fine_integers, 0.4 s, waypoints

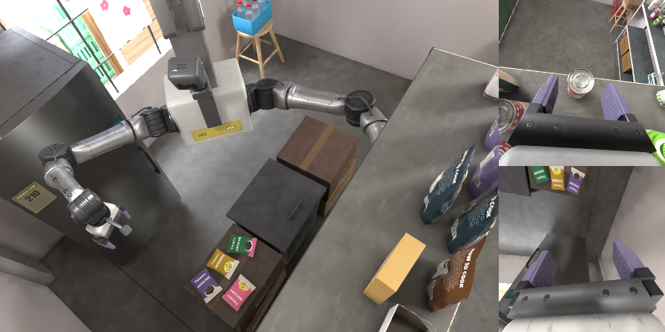R 493 -372 158, 5 2 -100, 88 -47 4, 94. L 711 588 121, 64 53 -56, 64 -77 0, 72. Base. Camera 984 91 1126, -53 0 -85, 21 97 -13
49342,-37222,15847,26850,16063,783,9400,71059,58833,12123,-23756,-8641,-12585,7200,0,0,0

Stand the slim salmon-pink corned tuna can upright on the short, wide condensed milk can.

49337,-37227,15846,26850,16062,783,9400,71917,59338,9309,-24470,-8872,-11561,7200,-10,14,3
